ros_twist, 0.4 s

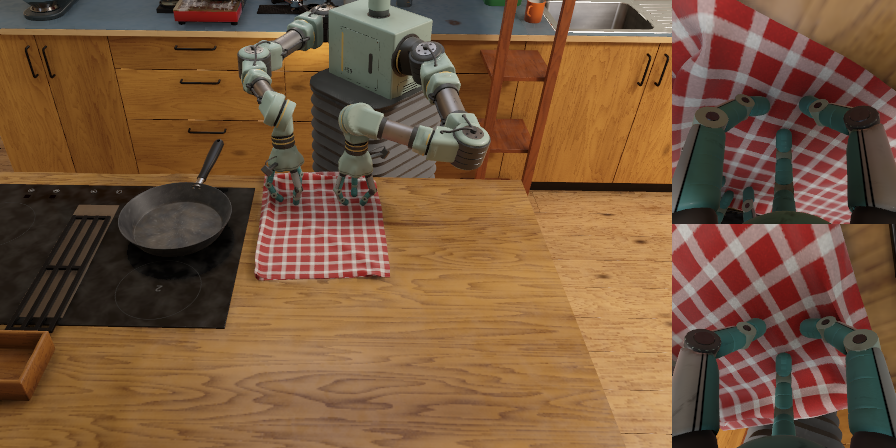R 528 166 17, 4 16 -99, -20 -96 -17, 38, tips 0 -29 147, 24 13 146, -22 12 146. L 406 290 16, 1 0 -100, -26 97 0, 35, tips 0 26 147, 21 -12 147, -23 -13 147. Camera 1378 1223 980, -55 -57 -62, -72 69 1

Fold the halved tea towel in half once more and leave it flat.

right_twist: {linear: {x: -0.093, y: -0.094, z: 0.001}, angular: {x: 0.00, y: 0.00, z: 0.00}}
right_gripper: {position: 0.044}
right_thumb: {thumb_x: 0.000, thumb_y: 0.000, thumb_z: 0.000}
right_index: {index_x: 0.000, index_y: 0.000, index_z: 0.000}
right_middle: {middle_x: -0.003, middle_y: 0.003, middle_z: 0.000}
left_twist: {linear: {x: -0.094, y: -0.094, z: 0.001}, angular: {x: 0.00, y: 0.01, z: 0.00}}
left_gripper: {position: 0.037}
left_thumb: {thumb_x: 0.000, thumb_y: 0.000, thumb_z: 0.000}
left_index: {index_x: 0.003, index_y: -0.001, index_z: 0.000}
left_middle: {middle_x: 0.000, middle_y: 0.000, middle_z: 0.000}
